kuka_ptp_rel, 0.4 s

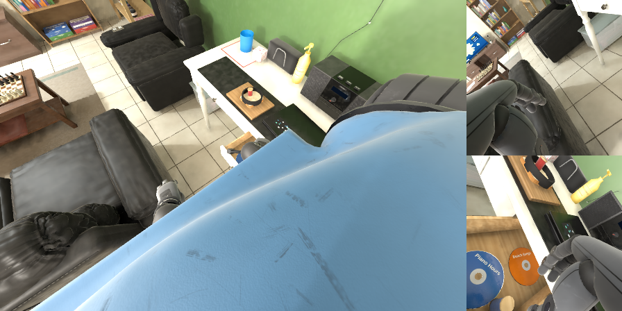R joints -20 14 -15 119 -32 -96 74, 257 -325 812, -16 -10 -98, 48 -87 0, 44, tips 17 16 124, 26 77 125, 6 77 124, -13 40 66. L joints -7 11 -49 122 -28 -83 47, 292 51 862, 0 0 -100, -100 0 0, 96, tips 17 13 122, 29 -106 123, 6 -107 125, -18 -107 121. Torso joints 470. Camera 77 -38 1453, 35 -26 -90, -60 -80 0

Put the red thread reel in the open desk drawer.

R: PTP_REL {A1 8.13, A2 1.83, A3 9.20, A4 1.71, A5 8.63, A6 -1.08, A7 -5.80}
R: GRIP(44.2)
